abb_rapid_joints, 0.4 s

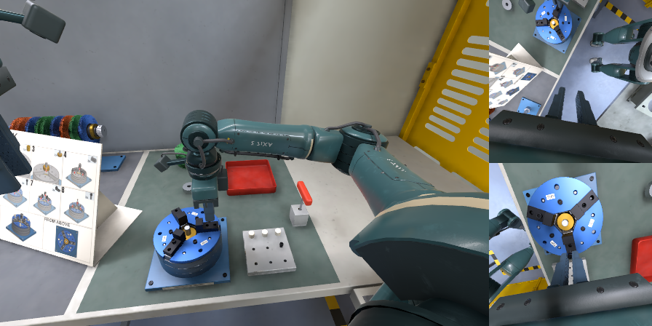R joints 74 49 -71 110 -98 99 -1, 434 -206 135, 0 0 -100, 87 -50 0, 9. L joints 131 18 -99 88 -51 95 -36, 399 31 379, 0 0 -100, -96 27 0, 22. Torso joints 425. Base. Head -37 34. Camera 100 -53 521, 66 -50 -57, -60 -80 0
T_ROB_R: MoveAbsJ [74.0,48.7,-71.4,109.8,-98.0,99.3,-1.5], vmax, fine, tool0;
T_ROB_R: g_MoveTo 8.6;
T_ROB_L: MoveAbsJ [131.4,17.6,-99.3,88.4,-51.1,95.3,-36.1], vmax, fine, tool0;
T_ROB_L: g_MoveTo 21.9;
Set_torso [425.0];
Set_base [0.0,0.0,0.0];
Set_head [-37.1,34.5];

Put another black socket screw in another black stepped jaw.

T_ROB_R: MoveAbsJ [73.5,48.3,-71.7,109.3,-98.6,98.8,-1.0], vmax, fine, tool0;
T_ROB_R: g_MoveTo 0.0;
Set_base [0.1,-0.2,0.0];
